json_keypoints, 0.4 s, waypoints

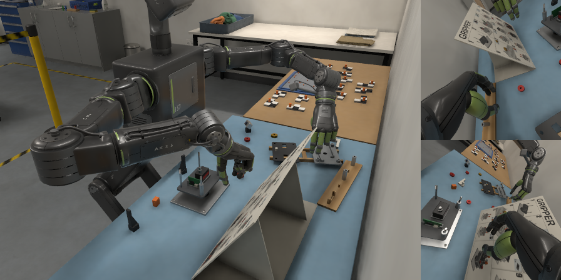R 358 -181 158, 0 0 -100, 28 96 0, 31, tips 15 24 125, 24 70 125, 6 69 125, -10 40 66, -21 39 59. L 516 118 136, 0 -1 -100, -26 97 -1, 28, tips 15 -25 124, 24 -68 125, 6 -68 125, -10 -40 66, -21 -39 60. Base. Camera 649 -816 673, -42 76 -50, 88 48 -2
{"right": {"points": [358.6, -180.9, 277.9, 351.1, -205.1, 157.9, 365.1, -156.3, 157.9], "thumb": [14.9, 23.8, 124.6], "index": [23.7, 69.6, 125.3], "middle": [6.4, 69.4, 125.1], "ring": [-9.8, 40.2, 65.9], "little": [-21.4, 38.8, 59.4]}, "left": {"points": [516.3, 118.9, 256.3, 510.1, 141.0, 136.2, 522.5, 95.0, 136.5], "thumb": [14.8, -25.3, 124.3], "index": [23.8, -67.6, 125.1], "middle": [6.3, -68.2, 125.1], "ring": [-10.1, -40.1, 65.9], "little": [-21.2, -38.7, 59.6]}, "base": [0.0, 0.0, 0.000]}

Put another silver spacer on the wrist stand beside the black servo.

{"right": {"points": [358.9, -180.8, 277.2, 351.3, -205.0, 157.2, 365.3, -156.2, 157.2], "thumb": [15.0, 23.9, 124.7], "index": [23.7, 69.5, 125.3], "middle": [6.4, 69.5, 125.0], "ring": [-9.8, 40.1, 65.9], "little": [-21.2, 38.8, 59.5]}, "left": {"points": [619.1, 171.3, 194.0, 607.2, 191.8, 74.0, 631.6, 151.1, 74.0], "thumb": [14.8, -26.1, 124.3], "index": [23.8, -67.7, 125.1], "middle": [6.3, -67.4, 125.1], "ring": [-10.2, -40.6, 65.7], "little": [-20.9, -38.7, 59.7]}, "base": [0.0, 0.1, 0.000]}
